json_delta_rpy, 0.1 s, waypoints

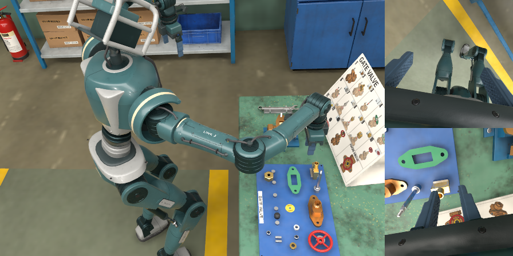R 483 -469 128, 0 1 -100, 55 84 0, 32. L 314 161 287, 0 0 -100, 0 -100 0, 110. Base. Camera -250 -1054 1196, 31 62 -72, 84 -53 -9

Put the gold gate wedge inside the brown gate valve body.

{"right": {"position": {"x": 8.0, "y": -34.4, "z": -25.0}, "rotation": {"roll": -0.4, "pitch": -0.2, "yaw": -0.5}}, "left": {"position": {"x": -0.2, "y": -0.1, "z": 0.7}}, "base": {"forward": -0.2, "left": -0.1, "turn_left": 0.0}}
